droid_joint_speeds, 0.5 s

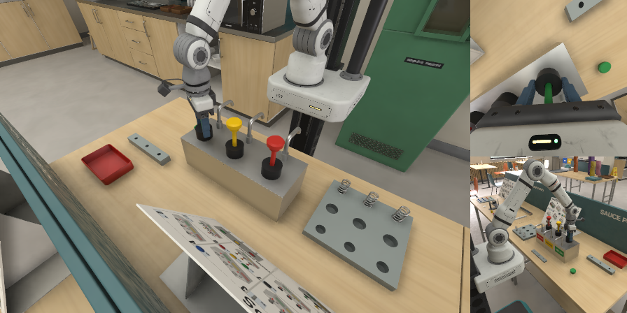R joints 11 31 110 0 38 16, 555 -96 162, 0 0 -100, -45 -89 0, 52. Torso joints 580. Base. Camera 903 322 556, -55 -46 -70, -63 78 -2

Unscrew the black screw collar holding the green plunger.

[0.00, 0.00, 0.00, 0.00, 0.00, -0.41, 0.62, 0.000, 0.000, 0.000, 0.000]
